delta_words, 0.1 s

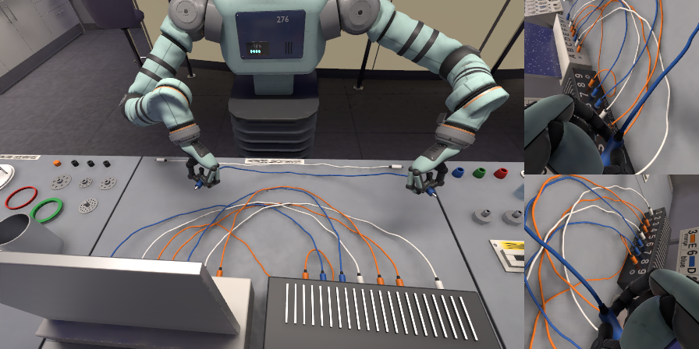R -175 475 385, -32 89 -31, 89 17 -42, 3, tips 15 28 90, 15 49 91, 6 38 53. L 335 474 341, 25 89 -39, 95 -15 27, 3, tips 15 -28 90, 15 -49 91, 6 -37 53. Base. Camera 634, -4 75 65, 100 6 0

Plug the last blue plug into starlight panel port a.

R right 16 up 4 near 22 ccw 4 close 3t501510496i502490494m500500500 L left 5 up 4 near 19 cw 4 close 3t501489495i502510494m500500500
